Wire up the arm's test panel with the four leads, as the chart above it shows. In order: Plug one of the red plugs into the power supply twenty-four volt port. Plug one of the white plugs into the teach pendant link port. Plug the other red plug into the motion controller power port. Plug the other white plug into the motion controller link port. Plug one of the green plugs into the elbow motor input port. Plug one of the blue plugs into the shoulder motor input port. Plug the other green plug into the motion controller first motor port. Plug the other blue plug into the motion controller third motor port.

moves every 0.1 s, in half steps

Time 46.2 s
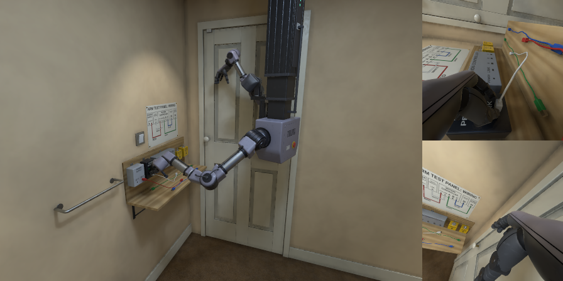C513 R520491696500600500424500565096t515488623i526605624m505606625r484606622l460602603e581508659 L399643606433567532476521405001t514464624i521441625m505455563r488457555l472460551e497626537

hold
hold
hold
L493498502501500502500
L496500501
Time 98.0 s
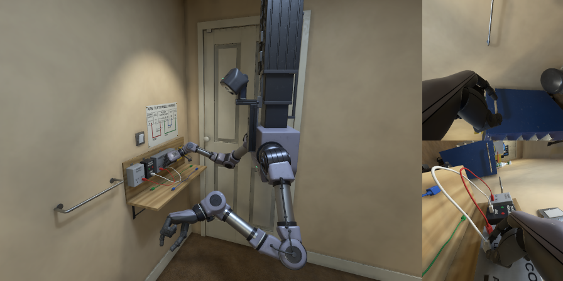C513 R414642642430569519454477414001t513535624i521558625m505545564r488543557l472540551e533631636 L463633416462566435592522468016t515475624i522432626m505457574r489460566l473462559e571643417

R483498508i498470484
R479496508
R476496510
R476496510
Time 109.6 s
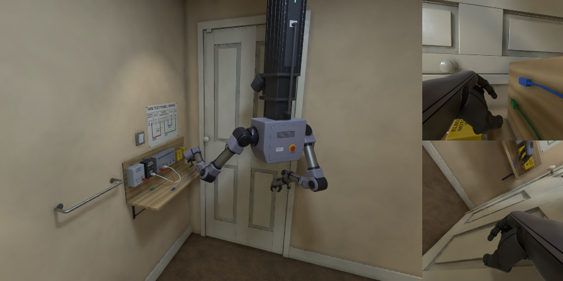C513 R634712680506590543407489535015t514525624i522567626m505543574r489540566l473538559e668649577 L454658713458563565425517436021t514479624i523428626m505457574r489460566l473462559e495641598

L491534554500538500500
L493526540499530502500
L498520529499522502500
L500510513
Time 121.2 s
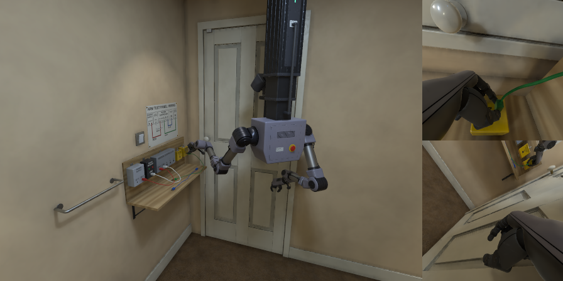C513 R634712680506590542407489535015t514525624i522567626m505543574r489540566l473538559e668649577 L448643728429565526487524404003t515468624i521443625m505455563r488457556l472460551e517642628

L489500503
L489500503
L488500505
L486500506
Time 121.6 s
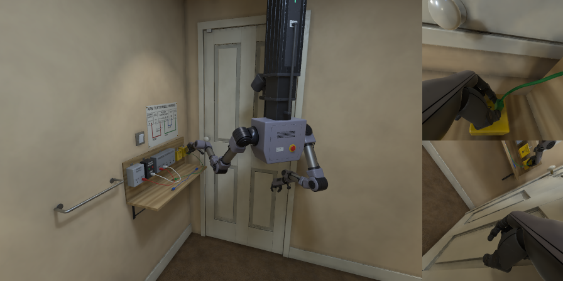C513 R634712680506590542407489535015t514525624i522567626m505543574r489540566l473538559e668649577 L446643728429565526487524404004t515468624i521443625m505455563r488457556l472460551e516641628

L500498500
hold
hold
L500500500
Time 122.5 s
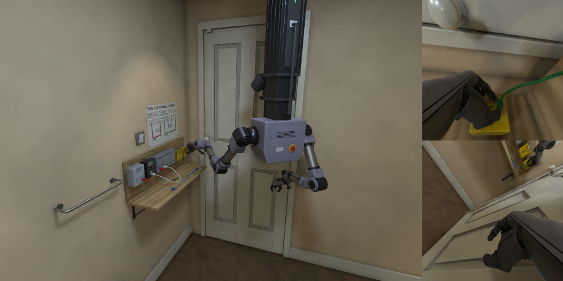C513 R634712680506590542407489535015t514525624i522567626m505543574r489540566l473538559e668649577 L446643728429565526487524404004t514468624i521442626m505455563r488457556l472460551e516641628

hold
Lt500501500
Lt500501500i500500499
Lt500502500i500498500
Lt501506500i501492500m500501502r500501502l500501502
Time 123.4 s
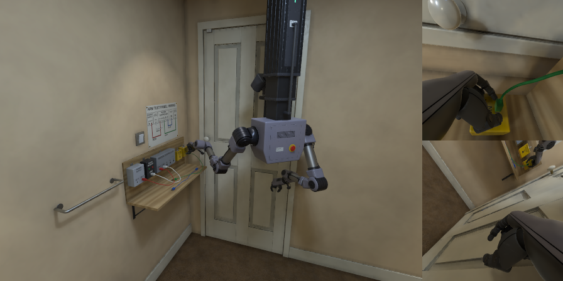C513 R634712680506590542407489535015t514525624i522567626m505543574r489540566l473538559e668649577 L446643728429565526487524404015t515475624i522433625m505457570r488458561l473461555e516641628

Lm500500503r500501504l500501504
Lm500499502r500501503l500501502
hold
Lm500500501
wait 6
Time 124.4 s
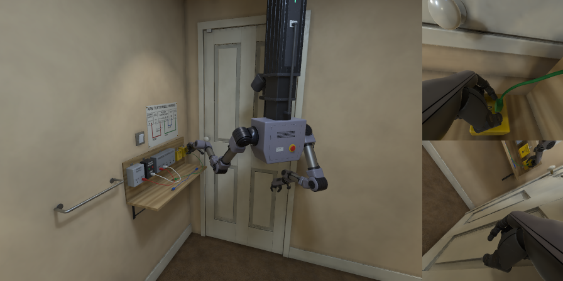C513 R634712680506590542407489535015t514525624i522567626m505543574r489540566l473538559e668649577 L446643728429565526487524404015t515475624i522433625m505457574r489460566l473462559e516641628

L502500499498504501500
L505500497497508503500
L507502496494512507500
L510504495491514508500
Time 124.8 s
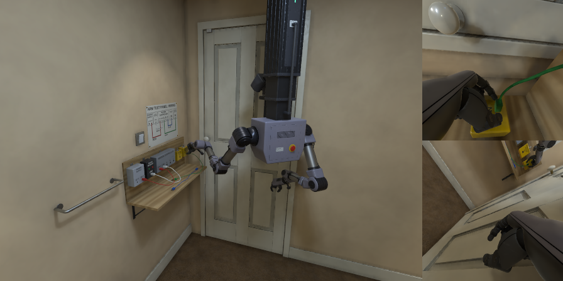C513 R634712680505590542407489535015t514525624i522567626m505543574r489540566l473538559e668649577 L447643728428564528481520404015t515475624i522433625m505457574r489460566l473462559e516641627

L511502497492512506500
L509502498494510505500
hold
hold
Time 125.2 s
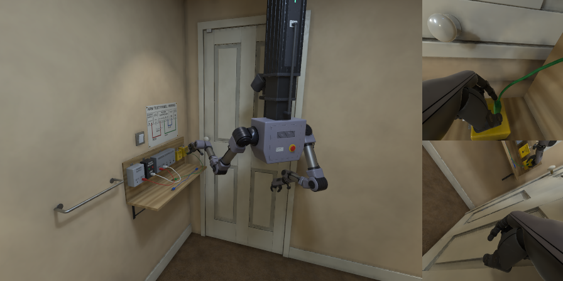C513 R634712680506590542407489535015t514525624i522567626m505543574r489540566l473538559e668649577 L449643728428562530475517405015t515475624i522433625m505457574r489460566l473462559e516642626

hold
L500500500
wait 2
Lt500498501i500502501
Lt500497501i500503501
Lt500496500i500504500
Lt500494500i500507500
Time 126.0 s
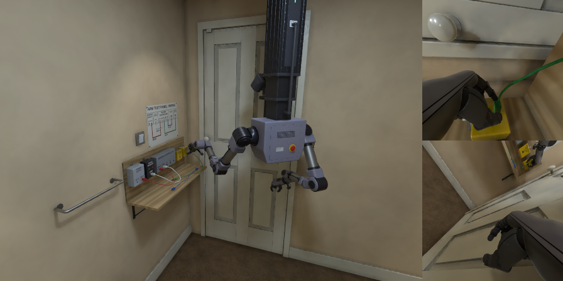C513 R634712680506590542407489535015t514525624i522567626m505543574r489540566l473538559e668649577 L449643727428562530475517405012t515473625i522435626m505457574r489460566l473462559e516642626

Lt500495500i500506500
Lt500496500i500506500
Lt500495500i500507500
Lt500496499i500505498
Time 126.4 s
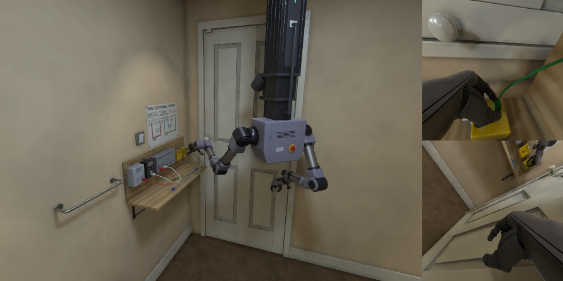C513 R634712680506590542407489535015t514525624i522567626m505543574r489540566l473538559e668649577 L449643727428562530475517405005t515469625i521441627m505457574r489460566l473462559e516642626

Lt501490497i499510496m500500498r500500498l500500499
Lt502484494i499514493m500500497r500500497l500500497
Lt502483494i499515493m500500497
Lt502483495i498516494m500500497r500500497
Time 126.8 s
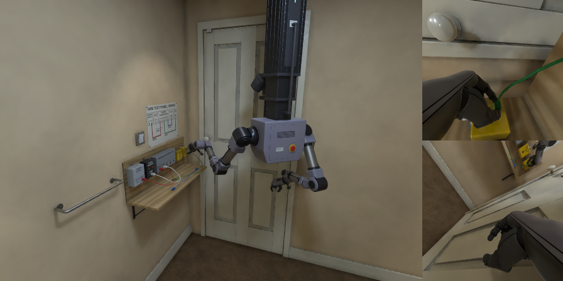C513 R634712680506590542407489535015t514525624i522567626m505543574r489540566l473538559e668649577 L449643727428562530475517405003t514467624i521443625m505457571r489460563l473462557e516642626

Lm500500497r500500497l500500498
Lm500500497l500500498
Lm500500497r500500497l500500498
L498500501500502500500t504475490i498524488m500500497l500499498
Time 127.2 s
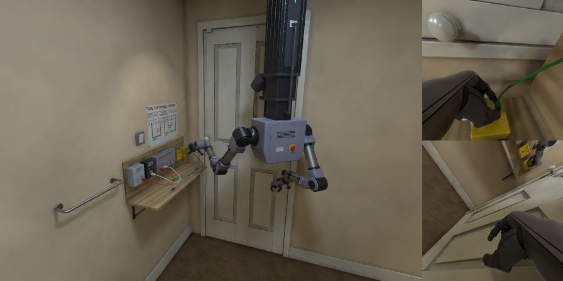C513 R634712680506590542407489535015t514525624i522567626m505543574r489540566l473538559e668649577 L449643727428562530475517405003t514467624i521443626m505457568r489460560l473462555e516642626

L493500502499504502500t506467485i498531483m500500497r500499497l500499498
L489498503t506466484i498531482m500500497l500499498
L486498504t506466484i497532482l500499498
L482496505m500499498r500499499
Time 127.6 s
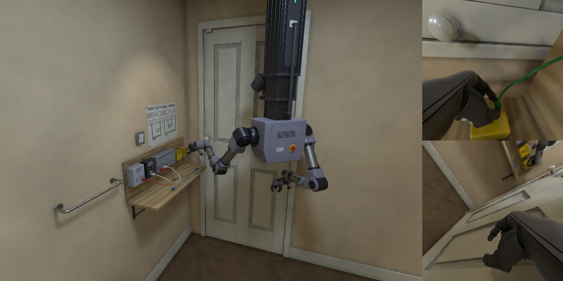C513 R634712680506590542407489535015t514525624i522567626m505543574r489540566l473538559e669649577 L448643728428562531473516405001t514466624i521443626m505457564r488459557l473461552e515641626

L479496506l500499499
L477496508501500502500
L474496509t505467485m500499499r500499499
L472494511
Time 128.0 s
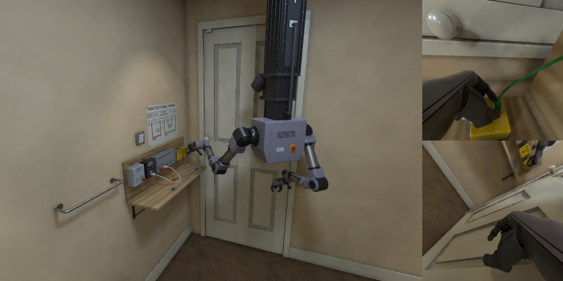C513 R635712680506590542407489535015t514525624i522567626m505543574r489540566l473538559e669649577 L447643728428562531473517405002t514467624i521444625m505455563r488458556l472460551e513640627

L474494509
L474494509
L477494508
L484494506
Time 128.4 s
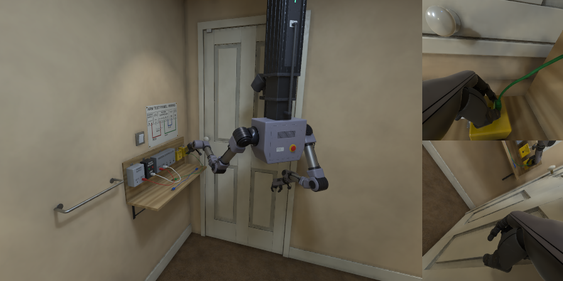C513 R635712680506590542407489535015t514525624i522567626m505543574r489540566l473538559e668649577 L446643729429563531473517405003t514467624i521444625m505455562r488457556l472460551e513640627

L486496504
L489496503
hold
hold
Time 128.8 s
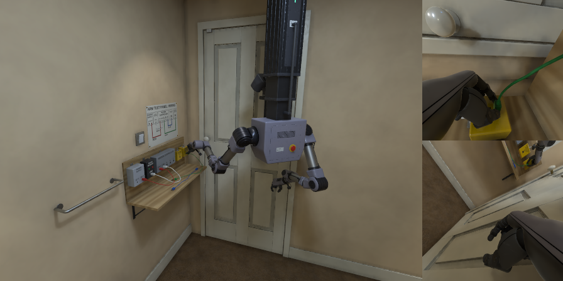C513 R634712680506590542407489535015t514525624i522567626m505543574r489540566l473538559e668649577 L446644728428562531473517405003t514467624i521444625m505455562r488457556l472460551e513640627

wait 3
L493496502
L498496499
L500496500
hold
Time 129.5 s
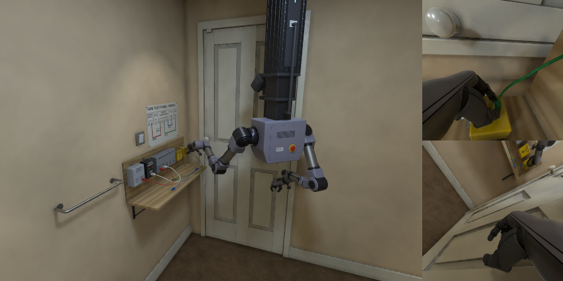C513 R634712680506590542407489535015t514525624i522567626m505543574r489540566l473538559e668649577 L446643728428562531473517405002t513467624i521444626m505455562r488457556l472460551e514641626

L498496499
hold
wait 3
L498492501
hold
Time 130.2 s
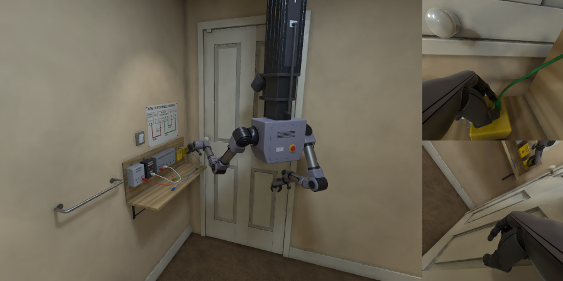C513 R634712680506590542407489535015t514525624i522567626m505543574r489540566l473538559e668649577 L446643728428562531473517405002t513467624i521444626m505455562r488457556l472460551e513641626

hold
hold
L500494500
L502494499
Lt507467485i498532481
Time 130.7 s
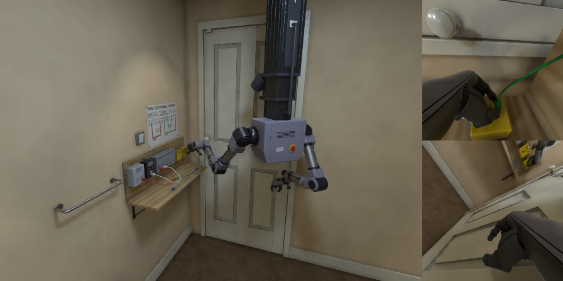C513 R634712680506590542407489535015t514525624i522567626m505543574r489540566l473538559e668649577 L446643728428562531473517405002t513466624i521443626m505455562r488457556l472460551e514641626

hold
hold
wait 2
L500494500t503482494i498518492
Lt499500500i500501500
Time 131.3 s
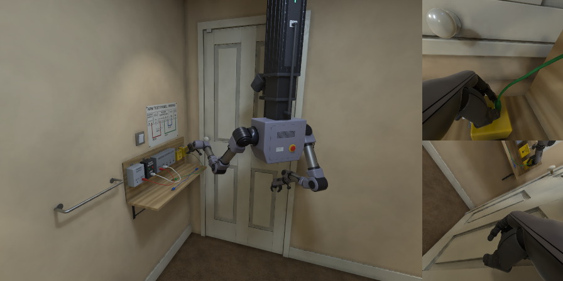C513 R634712680506590542407489535015t514525624i522567626m505543574r489540566l473538559e668649577 L446643728428562531473517405003t514467624i521443626m505455562r488457556l472460551e514641626

L498494501t500501500i500499500
hold
Lt500500499i500500499
L501500498i500499500
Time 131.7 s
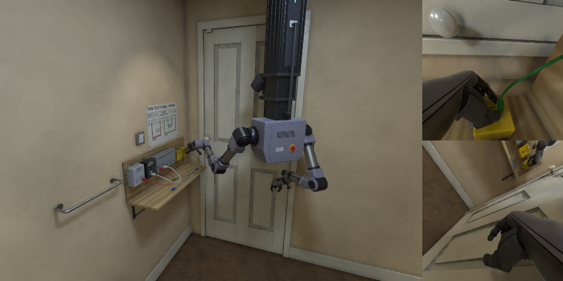C513 R634712680506590542407489535015t514525624i522567626m505543574r489540566l473538559e668649577 L446642728428561532473517405006t513469624i521441626m505455562r488457556l472460551e513640627

L506488493t500504500i500495500m500500501
L515474486501502498500t501507500i501491499m500501505r500502505l500501504
L531468465t501506500i501491499m500501506r500501505l501502505
L547470441501502496500t501503500i500495500m500500506r500500506l501502506
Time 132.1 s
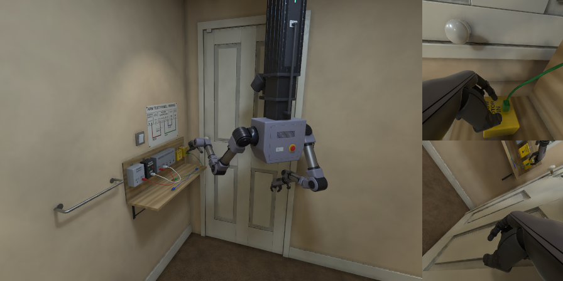C513 R634712680505590542407489535015t514525624i522567626m505543574r489540566l473538559e668649577 L450636724428562533472518406016t514475624i522432625m505456567r488459560l473462555e513642624

L559480421m500500506r500501506l500501504
L563490412m500501505l500500503
L565492413498498499500i500501500m500501504l500500502
L564490417498498501500r500500501
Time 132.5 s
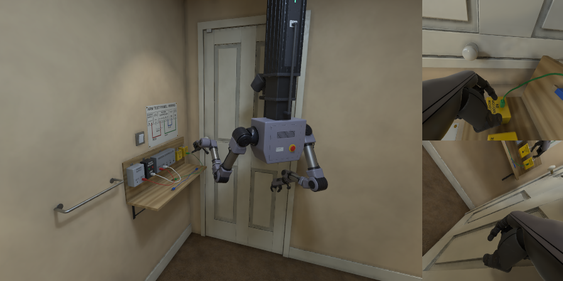C513 R634712680505590542407489535015t514525624i522567626m505543574r489540566l473538559e669649577 L463633706429562532473518406016t514475624i522432626m505457573r489460565l473462559e518651611

L553492434r500500501
L538496455498498501500
L519498478
hold
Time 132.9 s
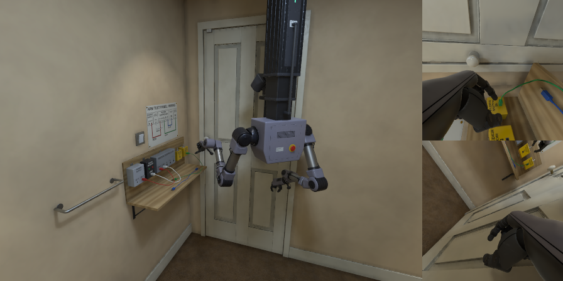C513 R634712680506590542407489535015t514525624i522567626m505543574r489540566l473538559e668649577 L470632698428562531473517405016t515475624i522432626m505457574r489460566l473462559e524655604

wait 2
L500500500
hold
L500502500
L502504501
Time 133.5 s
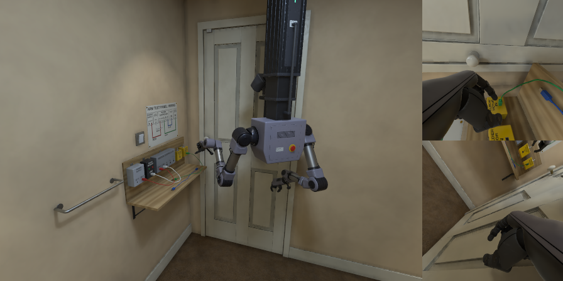C513 R634712680506590542407489535015t514525624i522567626m505543574r489540566l473538559e668649577 L470632698428562531473517405016t514475624i522432626m505457574r489460566l473462559e524655604

hold
hold
hold
B500500501
B500500511
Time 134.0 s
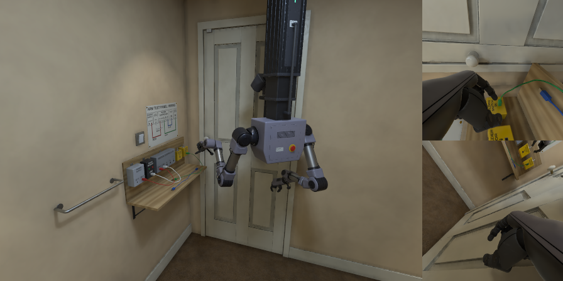C513 R634712680505590542407489535015t514525624i522567626m505543574r489540566l473538559e668649577 L470633698428562531473516405016t515475624i522432626m505457574r489460566l473462559e524655604

B500501528
B500502546
B500502555
B500502554
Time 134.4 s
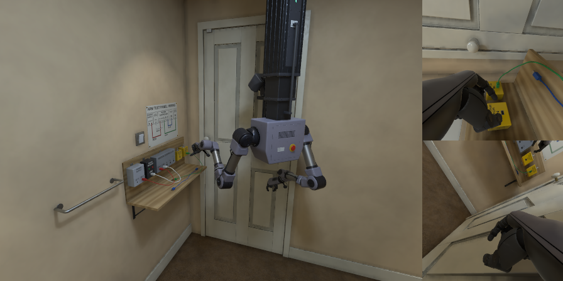C513 R623712683501590543404489524015t514525624i522567626m505543574r489540566l473538559e669649584 L458633682425562523484517403016t515475624i522432626m505457574r489460566l473462559e522655595

B500501542
B500501523
hold
hold
